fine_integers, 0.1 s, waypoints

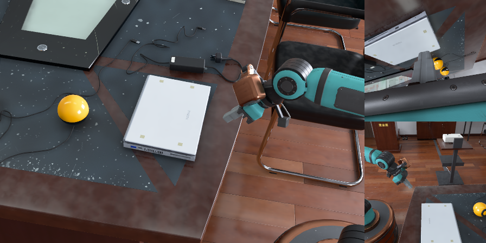R 502 222 208, 46 35 -81, -52 85 7, 0. Camera -35 870 1065, 51 -45 -73, -60 -80 8
50205,22214,20828,-6696,24589,3058,0

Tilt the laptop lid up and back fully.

53879,16874,15590,-7122,23874,3128,0
